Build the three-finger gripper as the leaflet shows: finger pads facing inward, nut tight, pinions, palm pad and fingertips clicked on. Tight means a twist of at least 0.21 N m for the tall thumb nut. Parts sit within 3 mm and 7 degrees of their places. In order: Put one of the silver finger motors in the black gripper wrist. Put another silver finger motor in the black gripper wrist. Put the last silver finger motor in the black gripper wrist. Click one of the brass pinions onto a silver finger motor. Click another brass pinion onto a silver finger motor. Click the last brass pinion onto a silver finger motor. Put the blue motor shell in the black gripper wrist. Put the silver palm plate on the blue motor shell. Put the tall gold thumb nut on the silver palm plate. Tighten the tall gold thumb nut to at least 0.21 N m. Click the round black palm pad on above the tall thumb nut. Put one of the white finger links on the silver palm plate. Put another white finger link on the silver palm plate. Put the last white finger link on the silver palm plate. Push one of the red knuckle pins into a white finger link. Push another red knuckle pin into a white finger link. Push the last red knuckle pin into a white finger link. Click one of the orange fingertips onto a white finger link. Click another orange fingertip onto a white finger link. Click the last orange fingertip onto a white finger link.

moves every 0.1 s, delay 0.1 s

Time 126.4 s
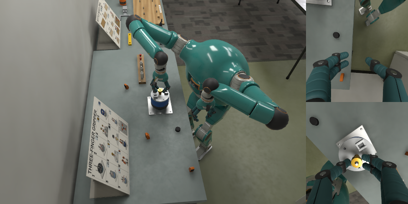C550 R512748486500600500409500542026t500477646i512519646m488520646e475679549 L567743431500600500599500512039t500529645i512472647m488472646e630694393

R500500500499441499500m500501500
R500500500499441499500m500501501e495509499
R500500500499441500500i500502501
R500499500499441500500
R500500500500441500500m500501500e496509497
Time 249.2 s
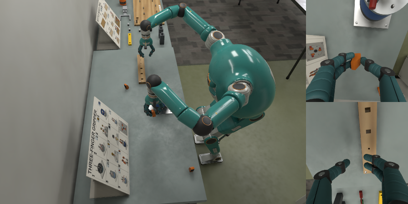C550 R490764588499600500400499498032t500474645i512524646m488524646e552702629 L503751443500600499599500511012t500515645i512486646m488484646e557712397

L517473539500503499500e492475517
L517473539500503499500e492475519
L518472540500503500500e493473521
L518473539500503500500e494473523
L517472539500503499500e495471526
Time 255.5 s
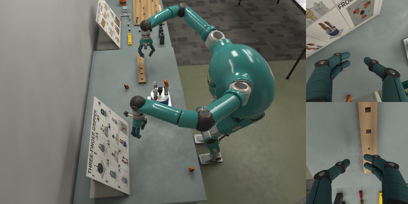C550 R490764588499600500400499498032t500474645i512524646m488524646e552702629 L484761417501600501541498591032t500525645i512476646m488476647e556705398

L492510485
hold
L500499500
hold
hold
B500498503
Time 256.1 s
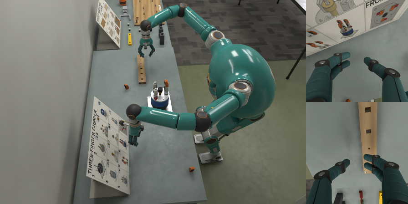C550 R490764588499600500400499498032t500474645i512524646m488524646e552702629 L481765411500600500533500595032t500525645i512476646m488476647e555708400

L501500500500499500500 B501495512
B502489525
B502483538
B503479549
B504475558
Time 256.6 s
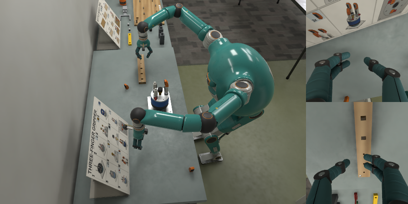C550 R484764582499600500400499491032t500474645i512524646m488524646e543702628 L488765404500600500525500597032t500525645i512476646m488476647e562708399

L499500500 B504471566
B505469571
B505468575
B505468575
B505469572
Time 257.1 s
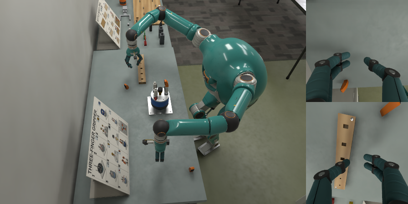C550 R467764558499600500406499466032t500474645i512524646m488524646e513702617 L515765387500600500500500600032t500525645i512476646m488476647e588708400

B505471568
B504473562
B504477553
B503482542
B502487531
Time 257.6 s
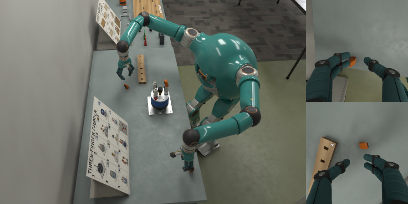C550 R456764531499600500417499444032t500474645i512524646m488524646e486702599 L545765377500600500476500597032t500525645i512476646m488476647e613708407

B501493518
hold
hold
hold
hold
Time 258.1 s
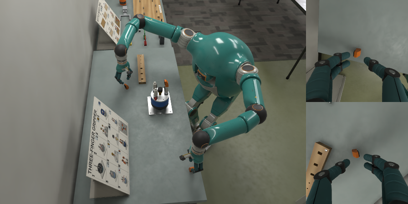C550 R455764523499600500421499439032t500474645i512524646m488524646e481702593 L553765375500600500470500595032t500525645i512476646m488476647e618708410

hold
R502513501500495499500
R505525502500490499500
R504527502500492499500
R501522501500497500500
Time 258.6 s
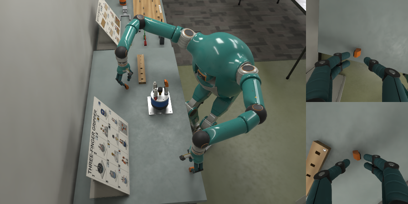C550 R456770524500600500426500433032t500474645i512524646m488524646e480704594 L553765375500600500470500595032t500525645i512476646m488476647e618708410

R500521500500499500500
R500520500
R500512500
hold
hold
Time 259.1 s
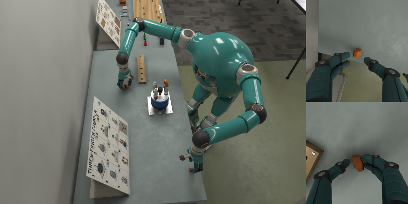C550 R456780524501600500428501431032t500474645i512524646m488524646e479708593 L553765375500600500470500595032t500525645i512476646m488476647e618708410

Rt500504500i500496500m500497500
Rt500512500i500489500m500489500
Rt500508500i500493500m500492500
Rt500506498i500495499m500495499
Rt500512494i500490496m500491496
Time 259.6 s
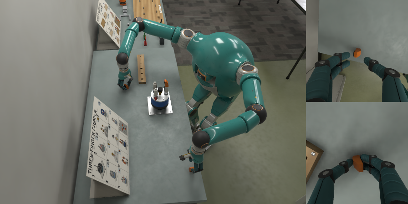C550 R456780524500600500428500431017t500483646i512517647m488517646e479708593 L553765375500600500470500595032t500525645i512476646m488476647e618708410

Rt500518491i500485494m500487495
R500499500t500518492i500484494
R500496500t500513495i500487496m500492498
R500491500i500487495
R500485500m500492497
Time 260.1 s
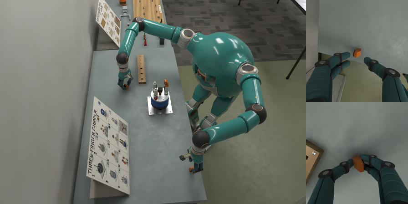C550 R456779524500600500428500431013t500485644i512516646m488514645e480707593 L553765375500600500470500595032t500525645i512476646m488476647e618708410

R500483500
R500488500
hold
hold
hold
R507493495501516500500e501493497
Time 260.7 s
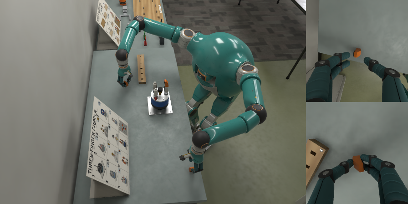C550 R456773524500600500428500431013t500485644i512516646m488513645e480706594 L553765375500600500470500595032t500525645i512476646m488476647e618708410

R514486491501531500500
R517482489501536500500t500514494
R516483490501537500500t500516493i500485494m500490496
R516483490501538500500t500518492i500483494m500489496
R516483490500538500500t500519491i500483493m500488495
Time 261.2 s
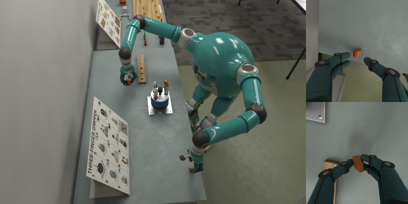C550 R462767520501600500405501468013t500485644i512516646m488513645e480702591 L553765375500600500470500595032t500525645i512476646m488476647e618708410

R516483490500537500500t500519491i500482493m500487495e502490494
R516483490501537500500e502489493
R516483490501537500500e502489492
R516483490500537500500
R516483490500538500500t500518492m500489495
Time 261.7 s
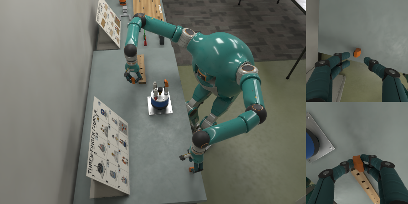C550 R471758515501600500407501537012t500485644i512516646m488513645e481697588 L553765375500600500470500595032t500525645i512476646m488476647e618708410

R516483490501538500500
R516483490501538500500
R516483490500537500500
R516483490500537500500e504487491
R516483490500538501500
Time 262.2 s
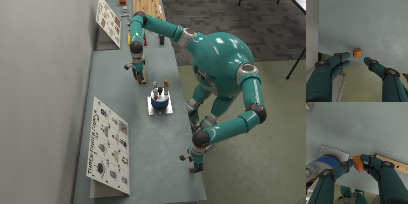C550 R481747509501600499460502592012t500485644i512516646m488513645e482693583 L553765375500600500470500595032t500525645i512476646m488476647e618708410

R516483490501538501500
R516484490501537500500
R516484489500537500500
R516483490500538501500e508484490
R516483490500538501500
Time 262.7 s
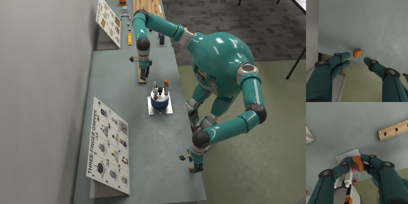C550 R489738503500600499529502596012t500485644i512516646m488513645e485686577 L553765375500600500470500595032t500525645i512476646m488476647e618708410

R516483490500537501500
R516483490500537500500
R516483490500537500500
R516485490500538501500e506492486
R516489490500537501500e506492486
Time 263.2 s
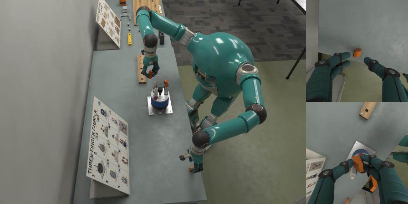C550 R497730498498600499580502560012t500485644i512516646m488513645e489678571 L553765375500600500470500595032t500525645i512476646m488476647e618708410

R515503491500534501500e503498486
R512515492500529500500e498506488
R507514496501517500500
R502505498500506500500
Rt500512496i500487495m500494498
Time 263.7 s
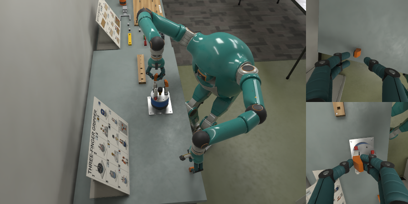C550 R505731493497600501600503502012t500485644i512516646m488513645e490678565 L553765375500600500470500595032t500525645i512476646m488476647e618708410

Rt500511496
Ri500488495
R498503498500499500500
R497506496500498499500
R498507497
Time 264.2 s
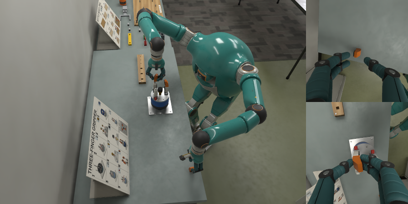C550 R505731493497600500600503501013t500484645i512515646m488513645e490678564 L553765375500600500470500595032t500525645i512476646m488476647e618708410

R499506499i500489496m500495499
hold
hold
R500501500
hold
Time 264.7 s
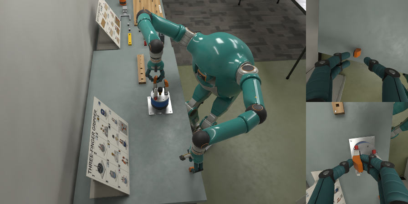C550 R504734492498600500600502502013t500484645i512516646m488513646e489679564 L553765375500600500470500595032t500525645i512476646m488476647e618708410

Rt500510496m500495498
R500504500t500511496m500494498
R500507500t500513495i500487495m500493497
R500509500t500515494i500486495m500492497
R500510501500500500500t500516493i500485494
R499509501m500492497
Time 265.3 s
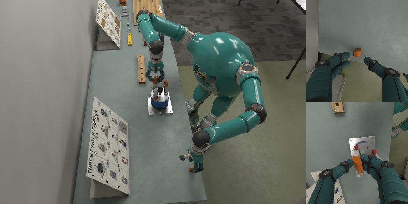C550 R504735492498600500600502502013t500484645i512515646m488513645e489680564 L553765375500600500470500595032t500525645i512476646m488476647e618708410

hold
Rm500491496
hold
R500504500
R500501500
R500497501t500517493i500484494
R500497501m500490496
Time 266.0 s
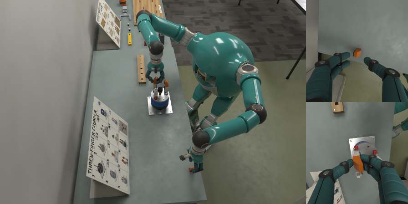C550 R504736492498600500600502502012t500485644i512516646m488513645e489680564 L553765375500600500470500595032t500525645i512476646m488476647e618709410

R500497500t500514494i500485494m500492497
Rt500512495i500487495m500494498
Rt500513494i500486494m500493497
Rt500511496i500489496m500494498 L500502500
Rt500504499i500496499m500498499 L500512502500503500500
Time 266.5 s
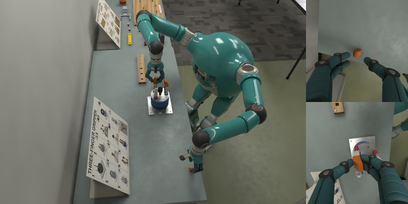C550 R504735492498600500600502502013t500485645i512516646m488513645e489680564 L553765375500600500470500595032t500525645i512476646m488476647e618708410

Rt500499500i500501500m500501500 L501522504500505500500
Rt500498500i500502500m500502500 L501524502500504500500
Rt500497500i500503500m500503500 L500521501
Rt500497500i500503500m500503500 L499520501
Rm500503500 L500518500
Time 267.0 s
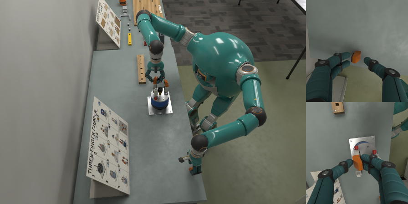C550 R504735492498600500600502502018t500482645i512518647m488515646e489680564 L553775376500600500475500597032t500525645i512476646m488476647e619712409

Rt500498500m500503501 L500511500
Rt500498500m500503501
Rm500503501 L500500500
Lt500496500i500504500m500505500
Ri500501500 Lt500489500i500512500m500512500
